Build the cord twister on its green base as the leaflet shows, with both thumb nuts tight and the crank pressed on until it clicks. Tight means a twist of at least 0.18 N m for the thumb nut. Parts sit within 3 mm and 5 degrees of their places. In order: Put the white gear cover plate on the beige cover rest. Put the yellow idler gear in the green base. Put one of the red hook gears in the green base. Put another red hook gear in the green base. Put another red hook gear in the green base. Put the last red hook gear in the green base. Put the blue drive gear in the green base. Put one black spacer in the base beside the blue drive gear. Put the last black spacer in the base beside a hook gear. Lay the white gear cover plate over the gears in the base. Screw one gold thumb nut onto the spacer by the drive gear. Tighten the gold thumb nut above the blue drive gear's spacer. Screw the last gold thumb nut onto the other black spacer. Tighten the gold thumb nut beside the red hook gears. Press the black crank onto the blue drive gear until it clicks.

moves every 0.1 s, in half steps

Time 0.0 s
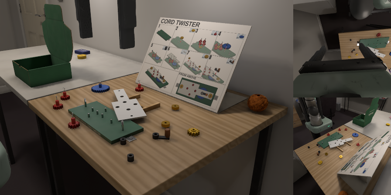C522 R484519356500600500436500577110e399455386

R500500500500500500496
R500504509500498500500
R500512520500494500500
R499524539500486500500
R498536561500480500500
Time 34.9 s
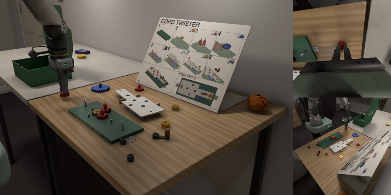C522 R423587483500600500437500578011e400463425

R500448500
R500452500
R500466500
R502484501
R500496500
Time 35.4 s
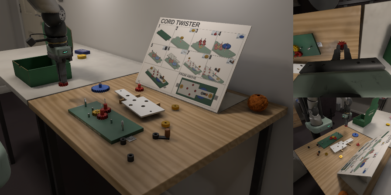C522 R423578483500600500437500578011e397460419

R500500500
hold
R501500498
R508500488
R519500474500504500500
R534500452500508500500
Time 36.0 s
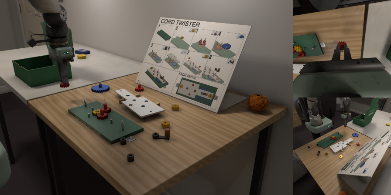C522 R426578478500600500439500579011e397460417

R547498432500508500500
R556496418500510500500
R558498412500512500500
R558498414500512500500
R559498415498512499500
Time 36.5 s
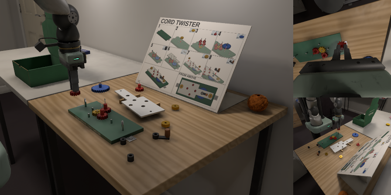C522 R441577456500600501448499585011e397457407

R559502415498512499500
R557508416500512500500
R546518431500510500500
R534528450498508499500
R519530474
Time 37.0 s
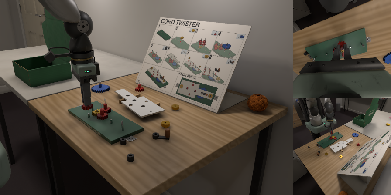C522 R454582437500600500456500590011e401457404

R506526492
R500514500
hold
hold
R500502500
R500508500500502500500
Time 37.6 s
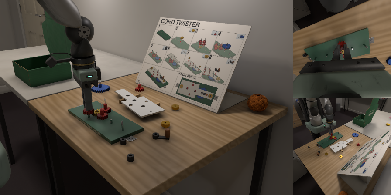C522 R454584437500600500456500590011e403458406

R499510502
R499512502
R500514500
R500514500
R500508500
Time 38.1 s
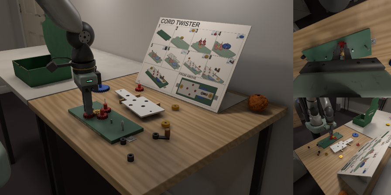C522 R454588437500600500456500590011e406459408

hold
hold
R500500500500500500515
hold
hold
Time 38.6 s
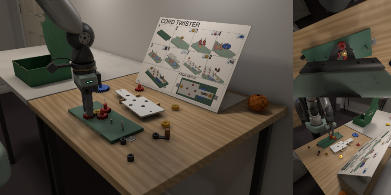C522 R454588437500600500456500590026e406459408

hold
R500492500
R500480500
R500460500
R500438500
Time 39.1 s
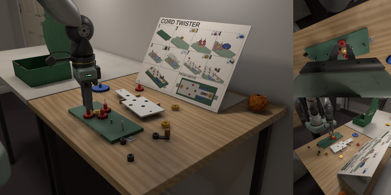C522 R454582437500600500456500590026e403458405

R506436511500498500500
R519454531500496500500
R533476553500494500500
R543492573500492500500
R551504585499492502500
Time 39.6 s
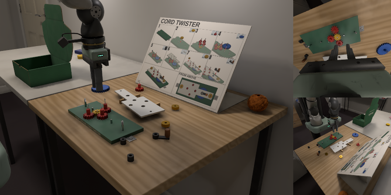C522 R461573448501600500452500588026e403458407

R554510587500492500500
R552512586502492501500
R550514587502492501500
R552516586501492498500
R551514585501490498500
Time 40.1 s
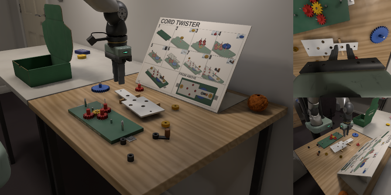C522 R477576475500600500445500584026e417468424

R551516585501490498500
R552518586501492498500
R552516584500492500500
R549514580500492500500
R539510567503494499500
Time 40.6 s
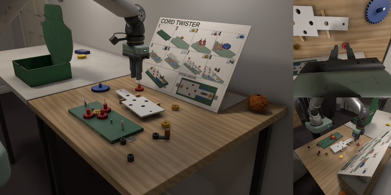C522 R490581498500600499438500579026e430484439

R525504545503496499500
R514500522
R505500509
R501500503
hold
hold
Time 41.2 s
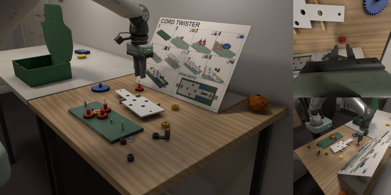C522 R493581503500600500437500578026e433490443

R499510497
R497522496
R496532498
R496536498
R498532499
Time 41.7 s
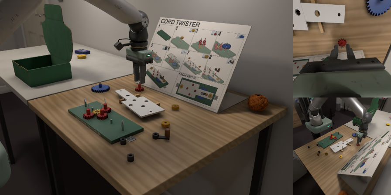C522 R492586502500600500437500578026e434491444

R500524500
R498516499
R498508499
R500502500
hold
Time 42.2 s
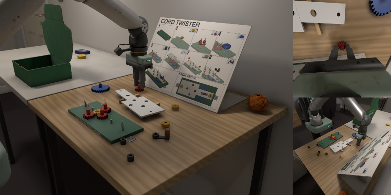C522 R492591502500600500437500578026e434493445

R500500500500500500474
hold
hold
hold
R500494500
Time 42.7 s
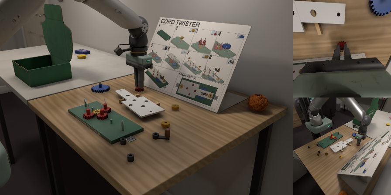C522 R492591502500600500437500578011e434493445

R500484500
R502470501
R500458500
R500458500
R500466500
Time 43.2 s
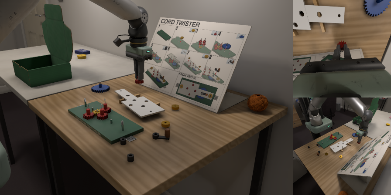C522 R492582502500600500437500578011e433489443

R500480500
R500490500
hold
hold
hold
R493500488500498500500
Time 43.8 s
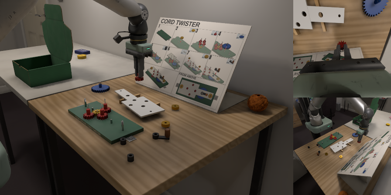C522 R492580502500600500437500578011e432489442

R482500472500496500500
R467498452500496500500
R455500435500494500500
R445498424500492500500
R441498419500492500500
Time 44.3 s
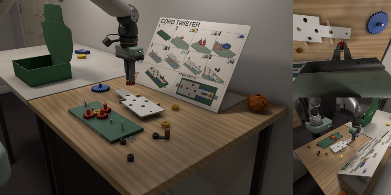C522 R482580488500600501433500575011e425477433

R441498418497492501500
R442498416497494501500
R444500417499494502500
R444500417500492500500
R444502417500492500500
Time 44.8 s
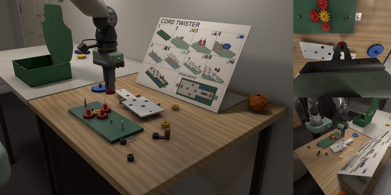C522 R466580464501600501428500570011e413464417

R445502419499492502500
R454508432497494501500
R466512449497496501500
R482518472
R493520490
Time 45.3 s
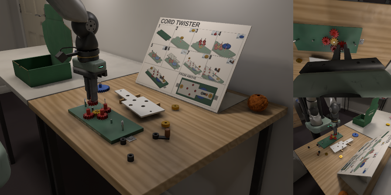C522 R455582448500600500425500566011e406459409

R498514499500500500500
hold
hold
hold
R500504500
R500508500
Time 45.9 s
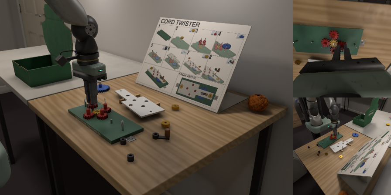C522 R455585448500600500425500566011e407460409

R499510502
R499512502
R500514500
R500514500
hold
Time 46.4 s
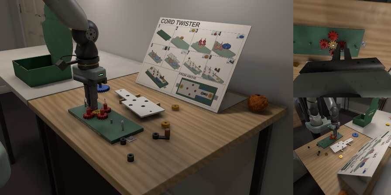C522 R455588448500600500425500566011e409461411

hold
R502502501500498500515
hold
hold
hold
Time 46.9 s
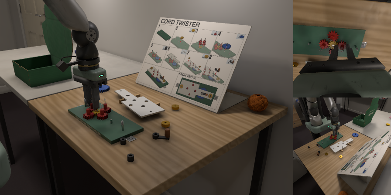C522 R455588448500600500424500565026e409461411

R500496500
R497484501
R497468501
R500446500
R502432505
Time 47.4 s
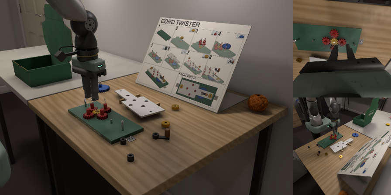C522 R455581448500600500424500565026e405459408

R497444530
R495468562
R497494587
R499508601
R498516607
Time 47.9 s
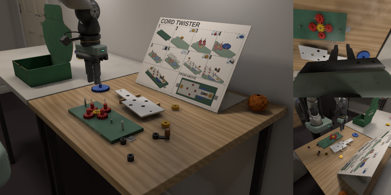C522 R454574469500600500424500565026e406460413

R495520606
R495520606
R495520606502498501500
R495520601
R496516593
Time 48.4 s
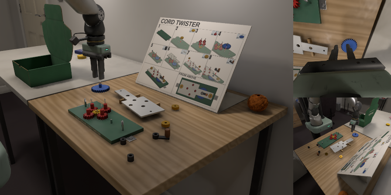C522 R453579495499600500424500565026e413470432

R498510570501500498500
R499506544
R500502520
hold
hold
hold
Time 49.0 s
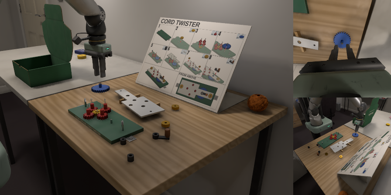C522 R452581506500600500424500565026e415475439

hold
R498512499
R498524499
R499532497
R499532497
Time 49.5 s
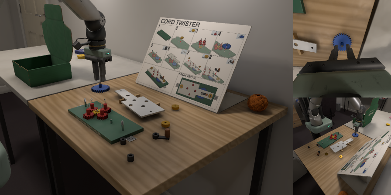C522 R452586506500600500424500565026e415477440

R501530498e500508513
R500526500
R497516501
R501508498
hold
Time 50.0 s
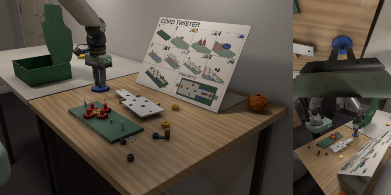C522 R452591506500600500424500565026e416478443

hold
R500500500500498500474
hold
hold
hold
R500498500
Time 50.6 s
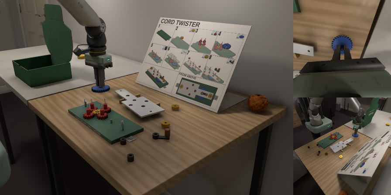C522 R452591506500600500423500564011e416478443

R500490500
R499478502
R499464502
R498454499
R498460499
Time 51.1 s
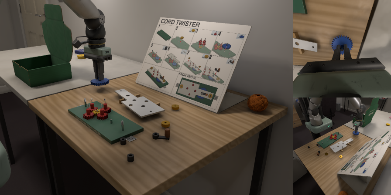C522 R452582506500600500423500564011e414476440

R500472500
R502486501
hold
R500500500
hold
R501500498
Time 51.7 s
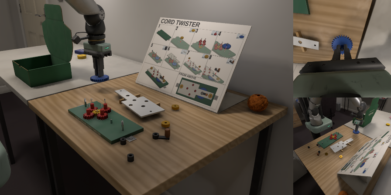C522 R452580506500600500423500564011e413474439

R504498486
R508496468
R514490441
R518484418500498500500
R524478405500496500500
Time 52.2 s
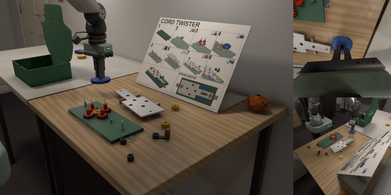C522 R456577491500600501422500563011e413469431

R526476402
R527476400499496502500
R527474400
R527476400498496499500
R525478399498496499500
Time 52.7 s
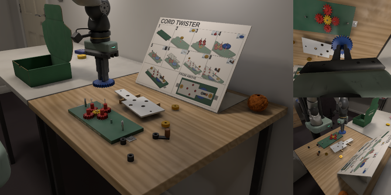C522 R463571466500600500420500561011e409461414

R525482399
R528484398500498500500
R527490400500496500500
R525500399500496500500
R523522407497496501500
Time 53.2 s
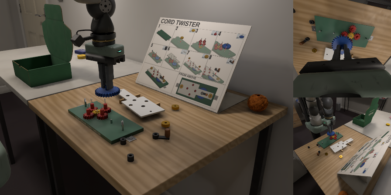C522 R470568438500600501419499558011e405458402

R521542422
R513558453500498500500
R504564482
R501550498
R500532500
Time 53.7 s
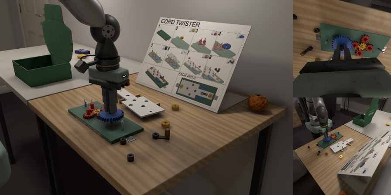C522 R473583426500600500418500557011e413460403

R498514499
R500504500
hold
hold
R500504500
R499508502
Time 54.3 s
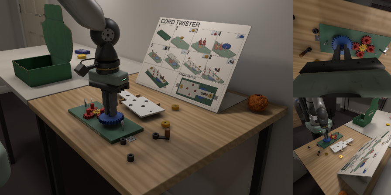C522 R473585426500600501418500557011e414461404

R499510502
R500510500
R500514500
R500514500
R500508500
